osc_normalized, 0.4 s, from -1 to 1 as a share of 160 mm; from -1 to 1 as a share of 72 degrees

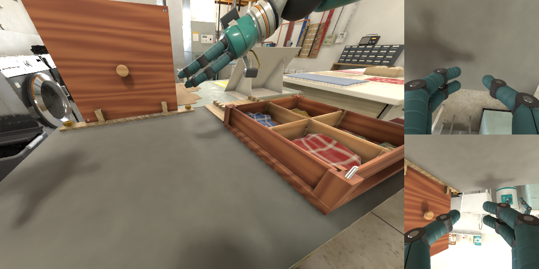R 480 -181 203, 43 72 -54, -88 47 -6, 33, tips 0 -26 145, 12 24 146, -12 24 147. L 436 173 113, 0 0 -100, -100 8 0, 31, tips 0 25 146, 12 -23 146, -12 -24 147. Base. Head -30 32. Camera 186 -45 249, 73 -42 -53, -50 -87 0

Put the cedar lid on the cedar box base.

[0.527, 0.390, 0.264, 0.348, -0.039, -0.195, 0.49, 0.000, 0.000, 0.000, 0.000, 0.000, 0.000, 0.000, 0.000, 0.000, 0.000, 0.000, 0.000, 0.000, 0.000, 0.000, 0.51, 0.000, 0.000, 0.000, 0.000, 0.000, 0.000, 0.000, 0.000, 0.000, 0.000, 0.000, 0.000, 0.000, 0.000]
